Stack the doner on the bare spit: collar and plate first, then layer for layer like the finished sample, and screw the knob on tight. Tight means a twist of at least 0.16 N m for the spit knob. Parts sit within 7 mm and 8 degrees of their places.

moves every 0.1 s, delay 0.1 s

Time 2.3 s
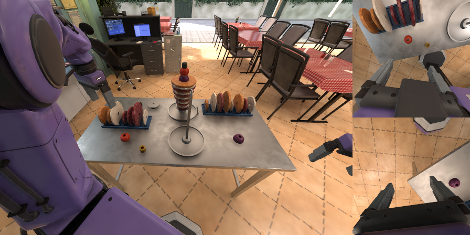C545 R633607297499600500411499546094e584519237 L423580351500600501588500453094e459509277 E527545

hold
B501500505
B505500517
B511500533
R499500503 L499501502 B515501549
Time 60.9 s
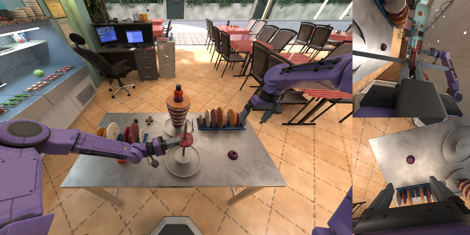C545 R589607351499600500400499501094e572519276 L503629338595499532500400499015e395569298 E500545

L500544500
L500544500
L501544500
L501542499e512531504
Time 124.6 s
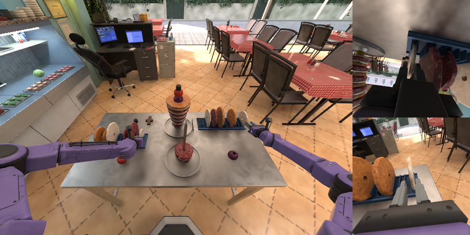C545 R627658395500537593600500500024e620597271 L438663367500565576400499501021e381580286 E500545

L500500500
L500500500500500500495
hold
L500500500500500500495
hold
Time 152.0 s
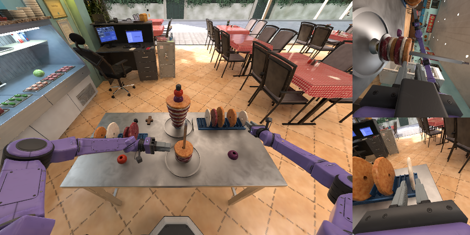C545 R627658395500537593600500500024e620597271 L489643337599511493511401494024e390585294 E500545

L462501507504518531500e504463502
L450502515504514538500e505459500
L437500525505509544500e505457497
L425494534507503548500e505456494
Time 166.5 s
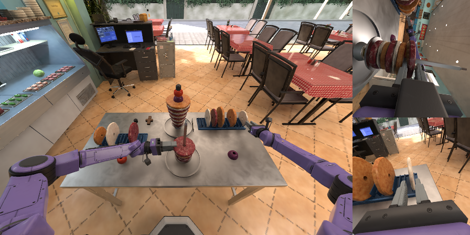C545 R627658395500537593600500500024e620598271 L498641339600500508500400498024e386599288 E500545

L482500498
L486500498
L490500499
hold
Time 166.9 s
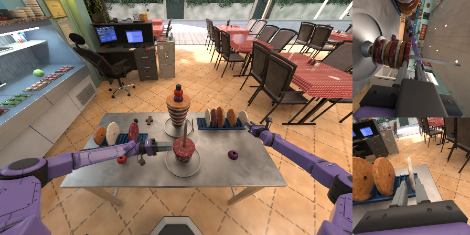C545 R627658395500537593600500500024e620598271 L491641338600500508500400498024e383598285 E500545

hold
hold
hold
hold
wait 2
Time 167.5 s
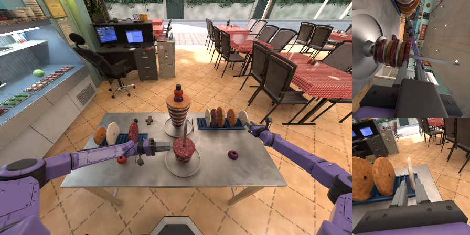C545 R627658395500537593600500500024e620598271 L490641338600500508500400498024e382598284 E500545

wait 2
L499500501
L498500502501499501504
L495500504504497504500
L492499506507494507500
L488498509510492510500
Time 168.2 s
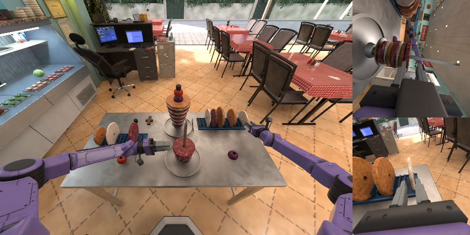C545 R627658395500537593600500500024e620598271 L489641339599503511503400495028e382597284 E500545

L484497511511491512500
L479496511512491513500
L474495511512492514504
L469495509512494516500
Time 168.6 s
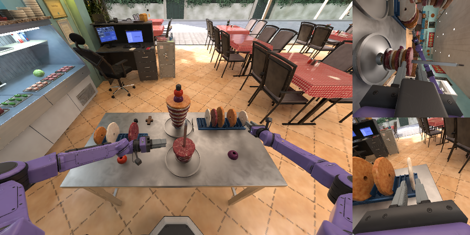C545 R627658395500537593600500500024e620598271 L484640343597513521517403484028e377593280 E500545

L464495508511496517497
L461494506511497518500
L460493506511497518500
L460493507511497518500
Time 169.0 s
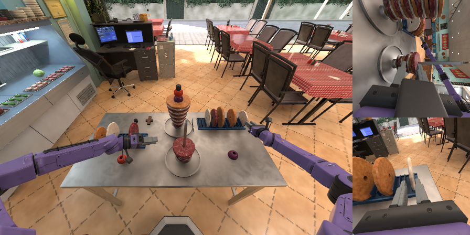C545 R627658395500537593600500500024e620598271 L469638346589531532541414470029e371584272 E500545

L461494509511497518500
L461494509510498518500
L462494509510497518500
L460493508510497518500
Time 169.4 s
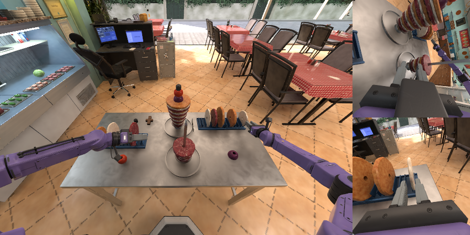C545 R627658395500537593600500500024e620598271 L455635349579546541560431460029e368576264 E500545

L459493507511497518500e493496476
L458492507510497518500e493503474
L457493507510497518500e494508475
L455494509507496518500
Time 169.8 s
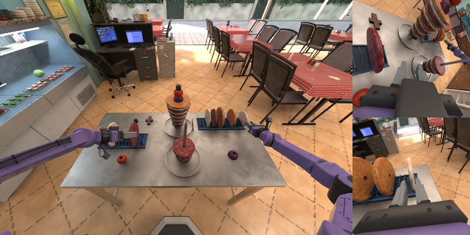C545 R627658395500537593600500500024e620598271 L439632352566555551575452455029e365575255 E500545

L453496509504496517500
L450499510498494516500
L448501510494492515500
L448502511489490513500
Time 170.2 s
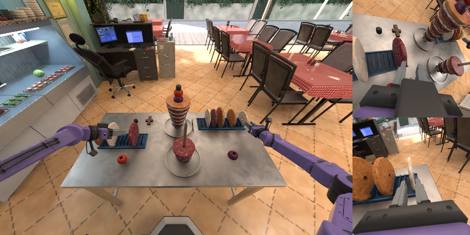C545 R627659395500537593600500500024e620598271 L422631356550565556586471458029e363579248 E500545

L448503511487490513500
L447504511485489513500
L445504510485489513500
L445502509485489512500
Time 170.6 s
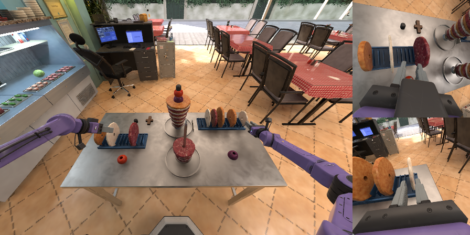C545 R627659395500537593600500500024e620598271 L403633360532581550594480473029e364575251 E500545

L446502508485489512500
L448502508485489513500e512477527
L450503509486490512500
L457506509488491511500
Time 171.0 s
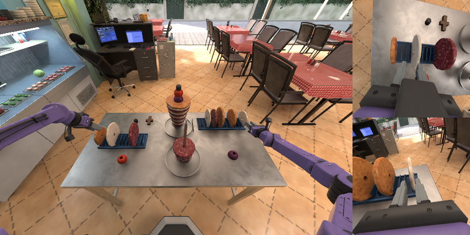C545 R627658395500537593600500500024e620598271 L383634363512592537599491489029e367566259 E500545

L465511509491493509500
L477519509494495506500
L488525508
L496527508498499501500
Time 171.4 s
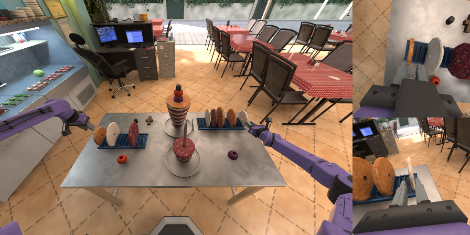C545 R627658395500537593600500500024e620598271 L371639366501596528600500498029e372561269 E500545

L499524506
L500516505
L501509503
L501503501
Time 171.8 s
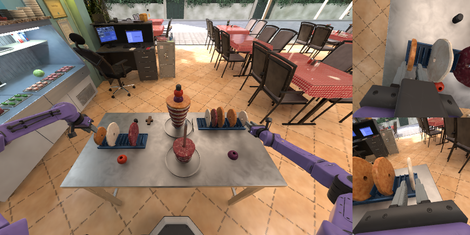C545 R627658395500537593600500500024e620598271 L370647369500597526600500498029e375563275 E500545

hold
hold
R500501501
R501501503500501500503
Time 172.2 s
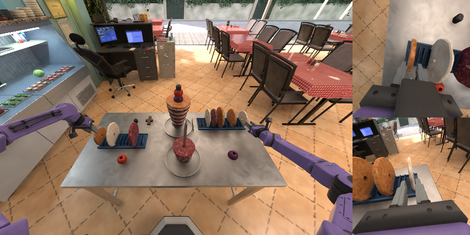C545 R627658395500537593600500500024e620598271 L371647369500596526600500498029e375564276 E500545

R501503507
R501504510500500500495
R500505513
R502505515
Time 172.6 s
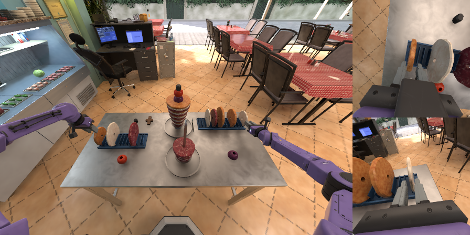C545 R628660398501537593600500500021e619598273 L371647369500596526600500498029e375564276 E500545

R501506516
R501505515
R500503512
R501502507
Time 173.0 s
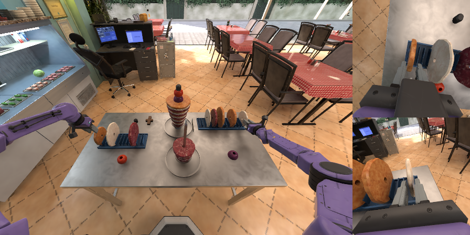C545 R628662404500537593600500500021e613598281 L371647369500596526600500498029e375564276 E500545

R501501503
hold
hold
R500500500500500500493
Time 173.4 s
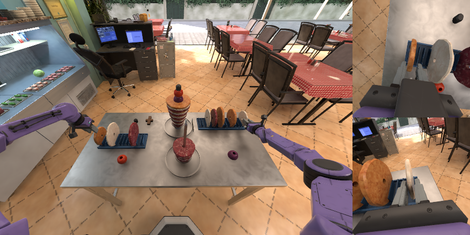C545 R628662405500537593600500500021e611598284 L371647369500596526600500498029e375564276 E500545

hold
R500500500500500500495
hold
R500500500500500500497
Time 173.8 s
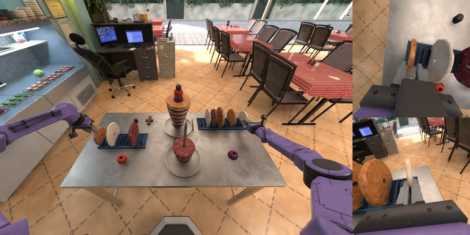C545 R628662405500537593600500500009e611598284 L371647369500596526600500498029e375564276 E500545

hold
R500500500
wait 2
R500497500
R500493499
R500484498
R500475496
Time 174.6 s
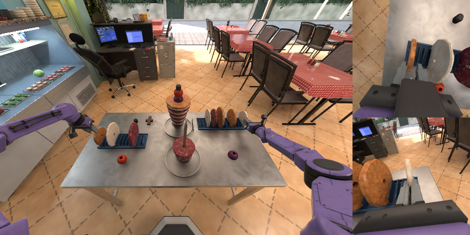C545 R628661405500537593600500500009e611598283 L371647369500597526600500498029e375564276 E500545

R500465492501499500500
R500460487501497499500
R499455480501495499500
R497453473502493498500
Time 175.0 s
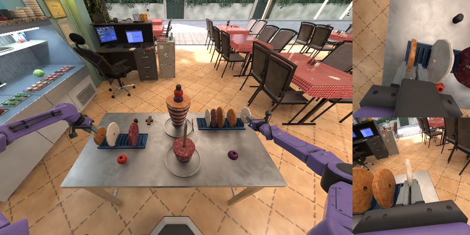C545 R628650402499537593600499501009e618592277 L371647369500597526600500498029e375564276 E500545

R495453468503491498500
R493455467504489497500
R487460469505487497500
R481465472506486496500
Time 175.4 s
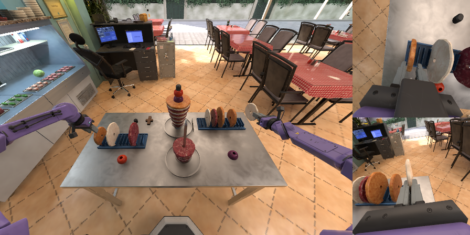C545 R627633392491534594599496511009e626580264 L370647369500597526600500498029e375564276 E500545

R474471477507484494500
R470474480508482493500
R468476483508481493500
R468477483509481493500
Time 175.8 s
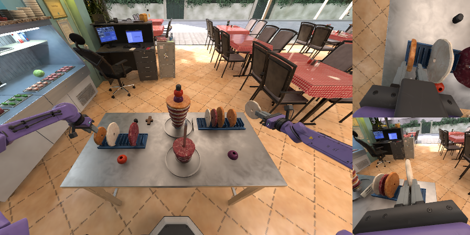C545 R618621383475527593595487529009e629575253 L370647369500596526600500498029e375564276 E500545

R468477484509481493500
R469478484509481492500
R468477484509481492500
R468477484509482492500
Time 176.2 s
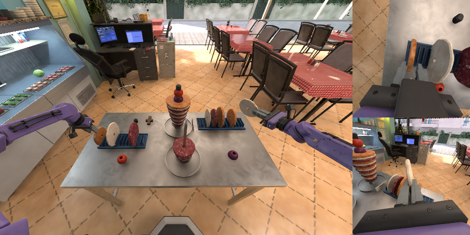C545 R606612377456520587583474548009e630576249 L371647369500596526600500498029e375564276 E500545

R467476483509482493500
R467476482509481493500
R468478481510481493500
R468479481511482493500
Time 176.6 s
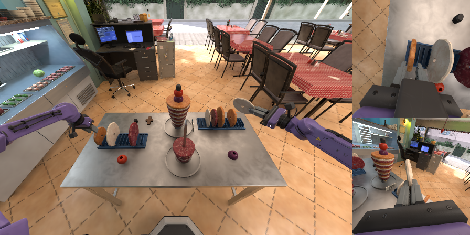C545 R594604371439516577567460562009e631577246 L371647369500596526600500498029e375564276 E500545

R468481482512484493500
R469483482514485493500
R469486483515487493500
R469488484517488494500
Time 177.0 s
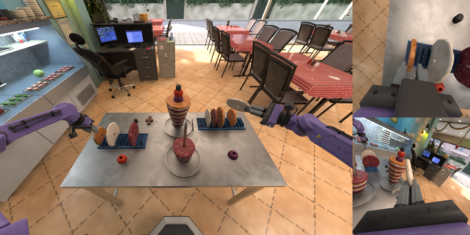C545 R582596365425512565549444567009e631577246 L370647369500596526600500498029e375564276 E500545

R468489485517489495500
R468489485518489495500
R468490485518489495500
R469491485518489495500
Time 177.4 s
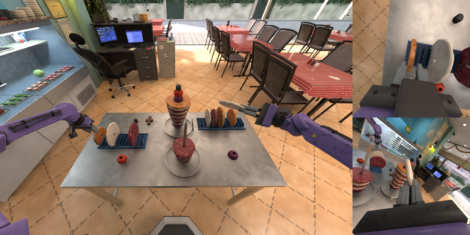C545 R570592359417505555534427559009e630576247 L370647369500596526600500498029e375564276 E500545

R469492484518489495500
R470491483518489495500
R470492483517489495500
R470490485517489495500
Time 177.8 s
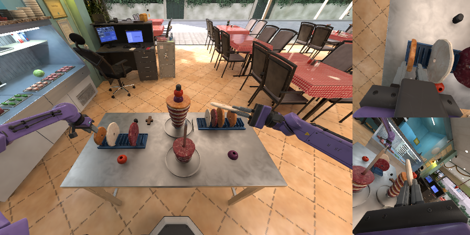C545 R559589353410500543521413544009e630574250 L371647369500596526600500498029e375564276 E500545

R470491485518489495500
R470491485518489495500
R471493485517490495500
R470493485517490495500
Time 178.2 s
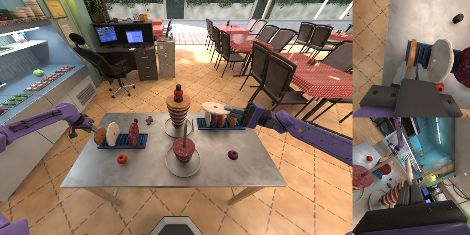C545 R547586347404498529510404525009e629570254 L371647369500596526600500498029e375564276 E500545

R468496485515491496500
R466499486513492496500
R463503488509495498500
R461507489505496499500
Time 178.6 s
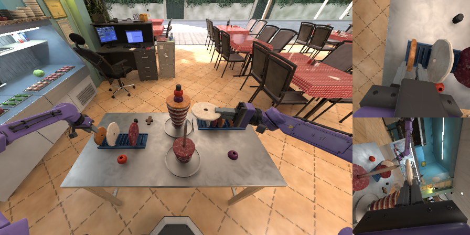C545 R535584342402499518502400506009e626566259 L371647369500596526600500498029e375564276 E500545

R462509491503498500500
R467509492
R476507494501499500500
R485504496
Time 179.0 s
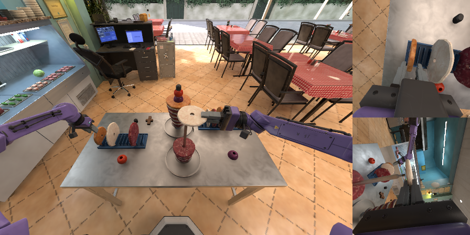C545 R521587338401500514500400500009e623564266 L371647369500596526600500498029e375564276 E500545

R493502498
hold
hold
R500499500
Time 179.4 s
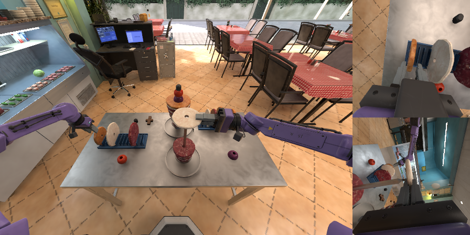C545 R517588338401500513500400500009e622563268 L371647369500596526600500498029e375564276 E500545

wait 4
R501502500
R501505500
R501511500
R500515500
